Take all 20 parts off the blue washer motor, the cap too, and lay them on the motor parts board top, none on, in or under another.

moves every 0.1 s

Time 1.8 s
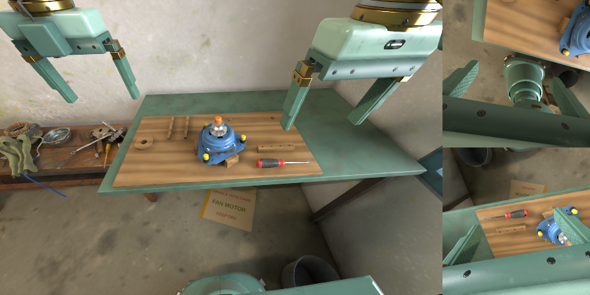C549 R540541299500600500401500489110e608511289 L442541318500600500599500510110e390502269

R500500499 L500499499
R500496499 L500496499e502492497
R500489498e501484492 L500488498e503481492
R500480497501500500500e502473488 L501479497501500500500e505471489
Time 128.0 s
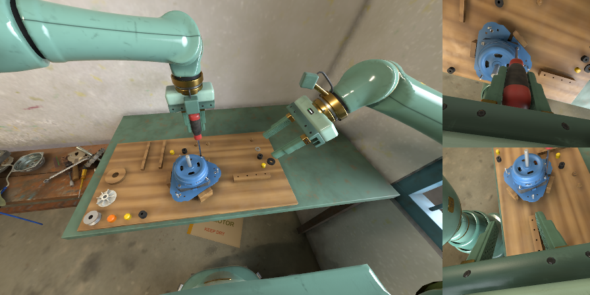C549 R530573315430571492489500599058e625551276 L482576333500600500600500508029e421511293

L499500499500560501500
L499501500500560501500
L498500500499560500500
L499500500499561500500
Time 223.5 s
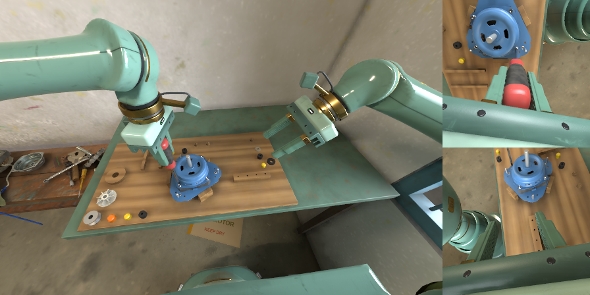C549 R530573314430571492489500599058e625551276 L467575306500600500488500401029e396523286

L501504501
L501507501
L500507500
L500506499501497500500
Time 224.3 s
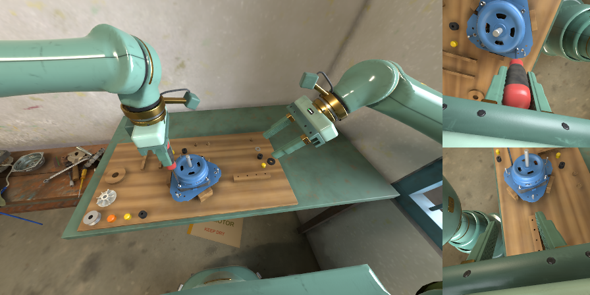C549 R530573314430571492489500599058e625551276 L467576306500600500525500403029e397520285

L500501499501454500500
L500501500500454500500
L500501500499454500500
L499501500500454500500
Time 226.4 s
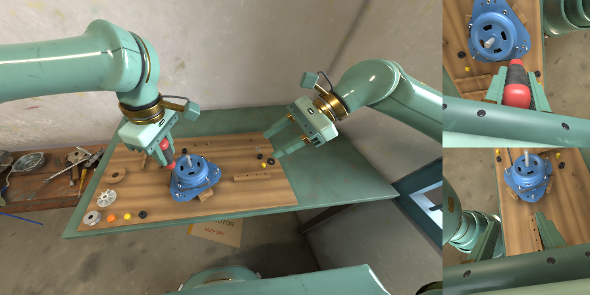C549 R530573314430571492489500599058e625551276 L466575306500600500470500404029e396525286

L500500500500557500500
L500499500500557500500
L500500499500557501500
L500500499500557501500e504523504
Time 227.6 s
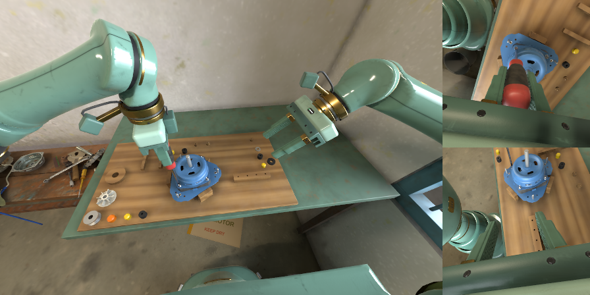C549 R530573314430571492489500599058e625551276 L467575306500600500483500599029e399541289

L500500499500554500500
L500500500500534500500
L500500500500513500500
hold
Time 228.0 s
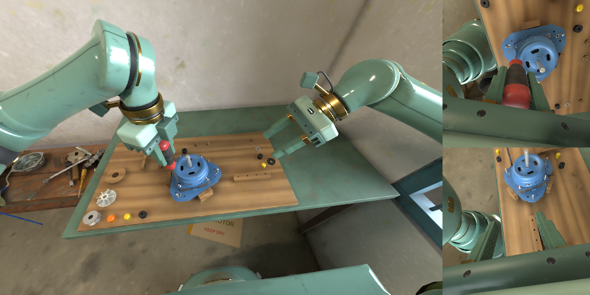C549 R530573314430571492489500599058e625551276 L467575306500600500534500594029e400545290

hold
hold
L500500500
L500502500
L500505500
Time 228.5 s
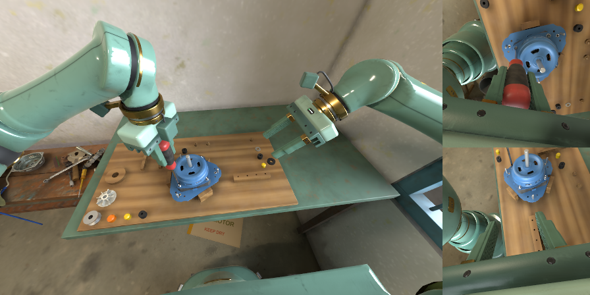C549 R530573314430571492489500599058e625551276 L467576306500600500534500594029e400546290

L500505499500499500500
L500502499500493500500
L500500500500484500500
L500500500500467500500
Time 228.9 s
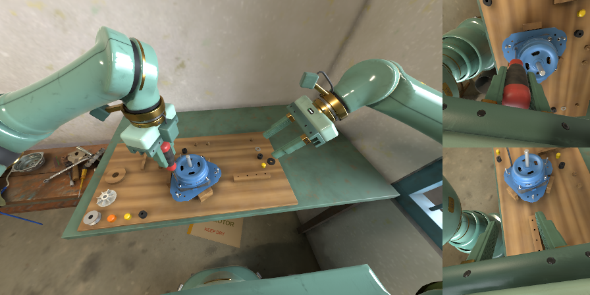C549 R530573314430571492489500599058e625551276 L467577306500600500527500596029e400545290

L500500499500452500500
L500500499501445500500
L500500499501444500500
L500501499500443500500
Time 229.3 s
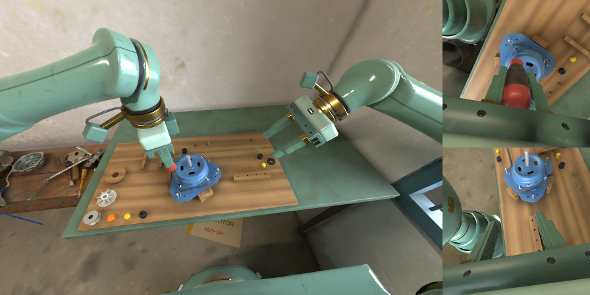C549 R530573314430571492489500599058e625551276 L467577306500600500449500586029e397537288

L500501500500444500500
L500501499499444500500
L500501499499444500500
L500501499500444499500
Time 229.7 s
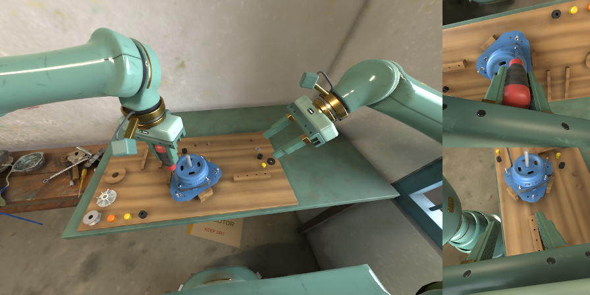C549 R530573314430571492489500599058e625551276 L467577306500600501405500531029e396527287

L500501499500444499500
L501500499499444499500
L501500499499444499500
L501500499499444499500
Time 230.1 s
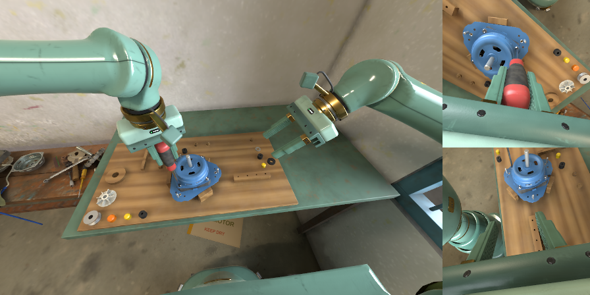C549 R530573314430571492489500599058e625551276 L466577306500600501419500441029e397517284

L501501499500443499500
L501501499500444499500
L501501500500444499500
L501500500500444499500
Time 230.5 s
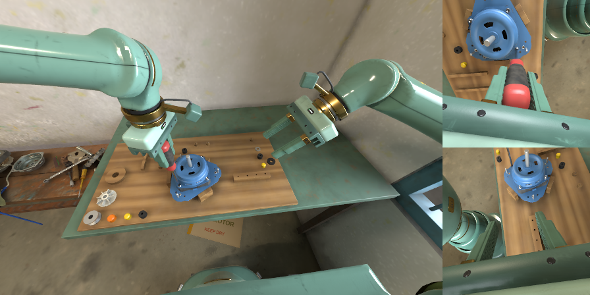C549 R530573314430571492489500599058e625551276 L467577306499600501490500400029e399508282

L501501500500444499500
L500501500500444499500
L500501500500443499500
L500500500500443499500
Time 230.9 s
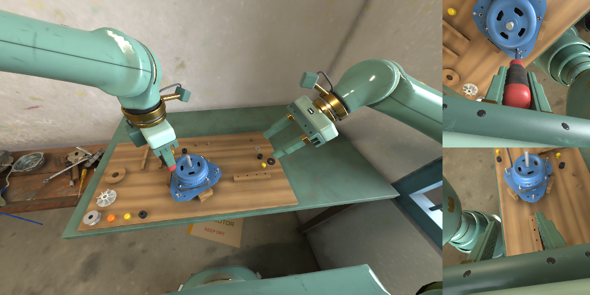C549 R530573314430571492489500599058e625551276 L466577306499600500567500426029e403499279

L500500500500444499500
L501501500500445500500
L501501499500444500500
L501500499500443499500
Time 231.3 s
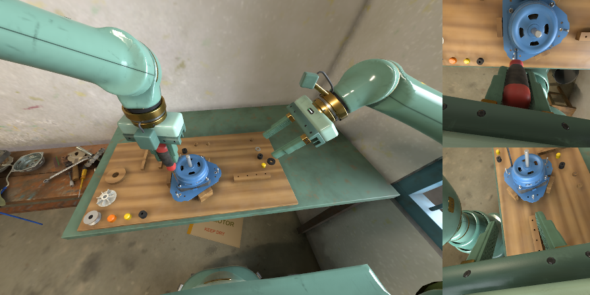C549 R530573314430571492489500599058e625551276 L466577306499600500600501500029e409490275

L500500499500444499500
L500500499500444499500
L501501499500444499500
L501501499500444499500
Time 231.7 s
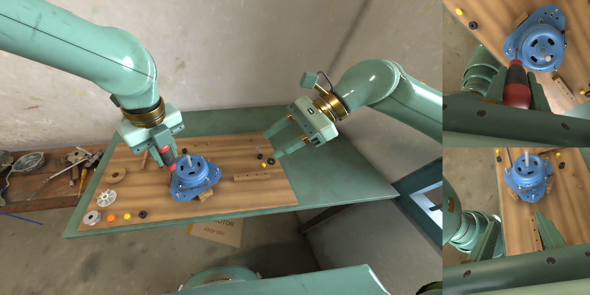C549 R530573314430571492489500599058e625551276 L466577306500600500567500575029e418481270

L501501500500448499500
L501501500500467500500
L501501500500488500500
hold
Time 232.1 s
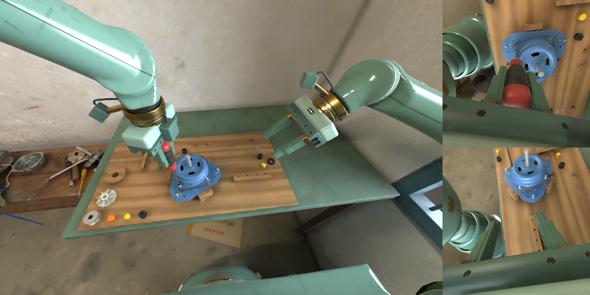C549 R530573314430571492489500599058e625551276 L466577306499600500522501598029e425477268

hold
L500497500500508500500e489504502
L500495499500518500500e477512507
L500496498500536499500e459529517
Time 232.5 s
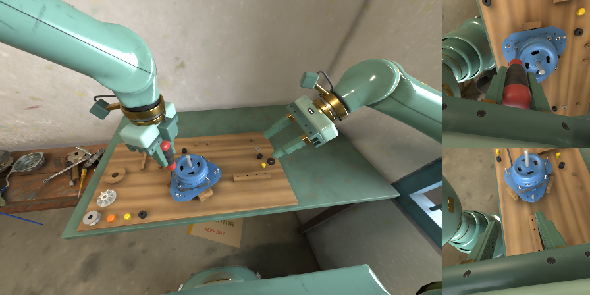C549 R530573314430570492489500599058e625551276 L466576306500600500533501594029e420479269

L500498498500552500500e449548526
L499499501500558500500e458550524
L499500501500559500500
L500500499500560500500
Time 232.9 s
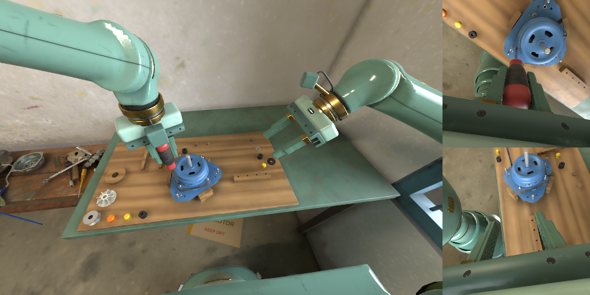C549 R530573314430571492489500599058e626551276 L466576306500600499586500550029e404497277

L500500498500560500500
L500500499500560500500
L500500499500560500500
L500500499500561501500
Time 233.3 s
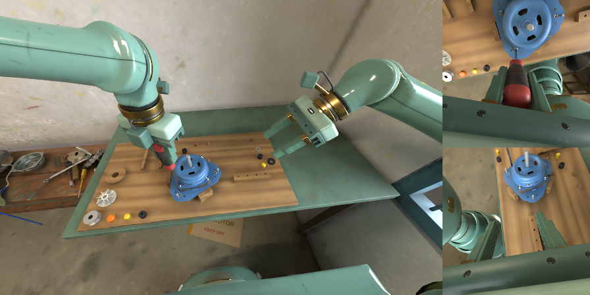C549 R530573314430571492489500599058e625551276 L466576306500600500589500454029e399507281

L500500499500561501500
L499500500500560500500
L499500500500560500500
L500500499500559500500
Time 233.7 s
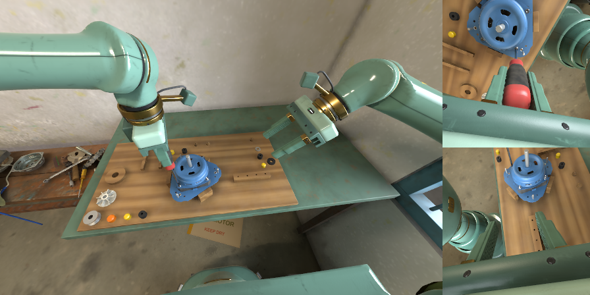C549 R530573314430571492489500599058e625551276 L466576306500600500519500402029e396517284

L500500499500560501500
L500499500500561501500
L500500500500561500500
L500500500500560500500
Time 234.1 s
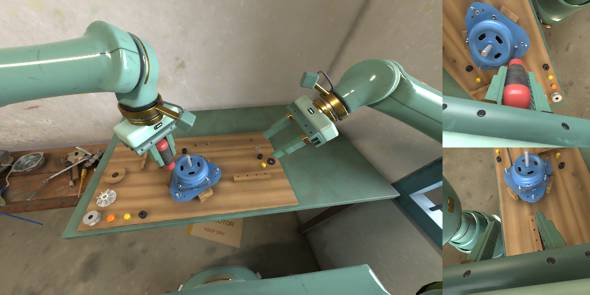C549 R530573314430571492489500599058e625551276 L466576306500600500435500424029e396527286

L499500500500560500500
L500500500500561500500
L501500500500560500500
L501499500500559501500
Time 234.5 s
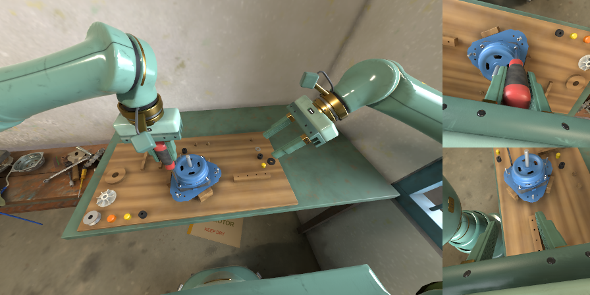C549 R530573314430571492489500599058e625551276 L466576306500600500400500503029e397536288

L500499499500560501500
L500500499500560500500e503514502
L501500499500560500500e502505501
L501500500500560500500e501499500
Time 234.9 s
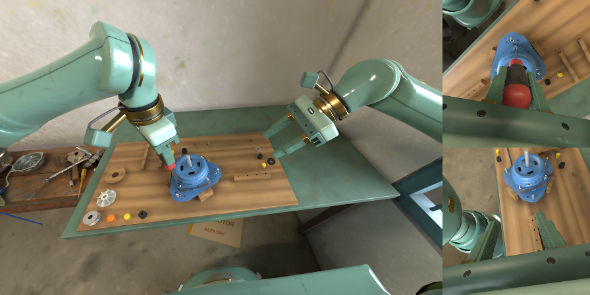C549 R530573314430571492489500599058e625551276 L466576306500600500440500580029e399541289

L501499499500560500500e501501500
L501500499499561500500
L501500499499557500500
L500500500500535500500
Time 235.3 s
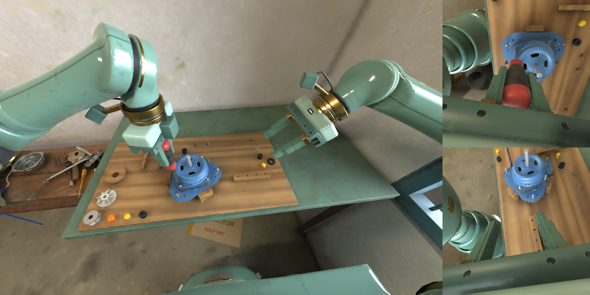C549 R530573314430571492489500599058e625551276 L467576306500600499523500597029e400545290

L500499499500513500500
L500499499500502501500
hold
hold
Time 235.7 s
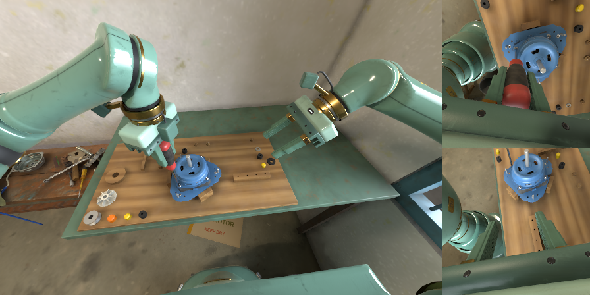C549 R530573314430571492489500599058e625551276 L467576306500600500534501594029e400546290

hold
L500500500
L500502500
L500505500
L500507499500499500500
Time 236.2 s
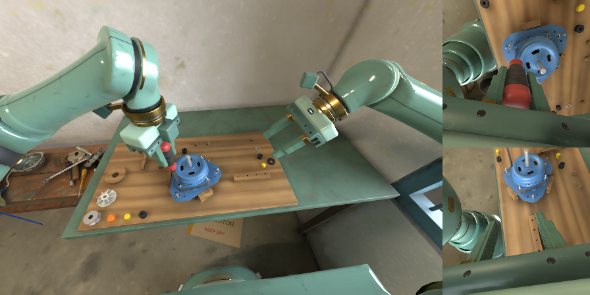C549 R530573314430571492489500599058e625551276 L467577306500600499534501594029e400547290

L500506500501493500500
L500504500501485500500
L499502500500468500500
L499502500500452499500
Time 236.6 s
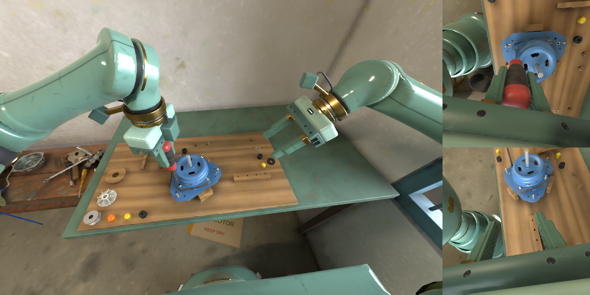C549 R530573315430571492489500599058e625551276 L467577306500600500518500598029e399544290

L499501500500444500500
L500501500500443500500
L500501500500443500500
L499501499500444500500
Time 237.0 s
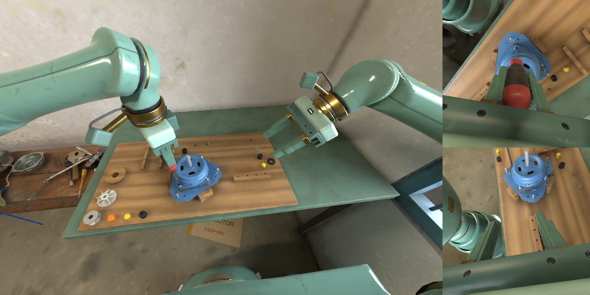C549 R530573315430571492489500599058e625551276 L467577306501600500441500581029e397535288

L499501499500443500500
L500501499500443500500
L500501499499444500500
L500501499499444500500
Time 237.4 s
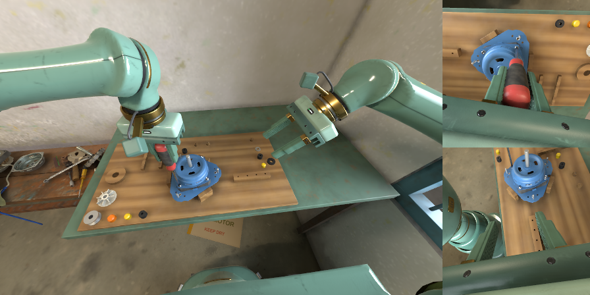C549 R530573315430571492489500599058e625551276 L466577306500600501400500500029e396525286

L500501499499443500500
L501501499499443499500
L501501499500444499500
L501501499500444499500
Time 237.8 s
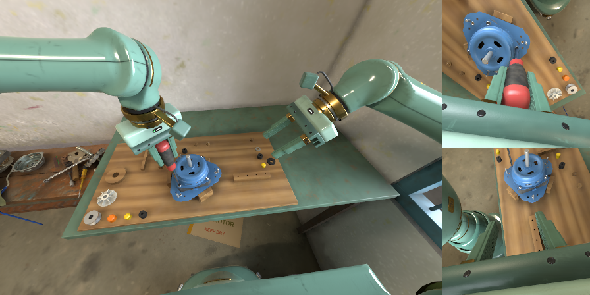C549 R530573315430571492489500599058e625551276 L466577306499600501426500432029e397515284

L501500499500444499500
L501500500500444499500
L501501500500444499500
L501501500500444499500
